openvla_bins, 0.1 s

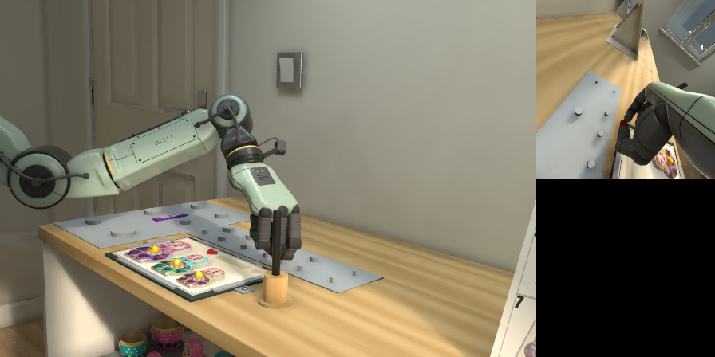R 11 136 1005, -1 98 18, 50 16 -85, 4, tips 22 38 128, 24 70 130, 8 52 82, -13 49 73. Camera 1140, 3 -98 -18

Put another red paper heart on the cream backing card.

124 128 127 128 141 131 2 128 128 128 128 128 128 128 128 128 128 128 128
